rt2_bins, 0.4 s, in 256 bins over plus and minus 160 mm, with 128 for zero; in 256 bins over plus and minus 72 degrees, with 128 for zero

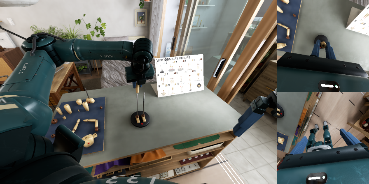R 326 -133 363, 0 0 -100, 0 -100 0, 110. L 466 271 274, 32 30 -90, 72 -69 2, 19. Base. Head 31 38. Camera 103 45 570, 67 41 -62, 52 -86 0

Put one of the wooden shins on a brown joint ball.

0 128 128 128 128 128 128 0 128 129 121 128 128 128 224 128 128 128 128 128
